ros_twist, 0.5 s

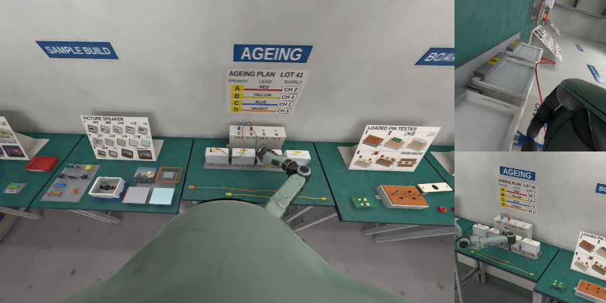R 643 -245 917, 93 4 -36, 0 100 9, 0, tips 23 41 129, 25 67 132, 8 53 81, -13 50 72. Base. Camera 102 -1 1676, 58 -1 -81, -2 -100 0

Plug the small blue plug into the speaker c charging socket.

twist: {linear: {x: 0.000, y: 0.002, z: 0.007}, angular: {x: 0.00, y: 0.00, z: 0.00}}
gripper: {position: 0.000}
thumb: {thumb_x: 0.000, thumb_y: 0.000, thumb_z: 0.000}
index: {index_x: 0.000, index_y: 0.000, index_z: 0.000}
middle: {middle_x: 0.000, middle_y: 0.000, middle_z: 0.000}
ring: {ring_x: 0.000, ring_y: 0.000, ring_z: 0.000}
cmd_vel: {linear: {x: 0.000, y: 0.000}, angular: {z: 0.000}}
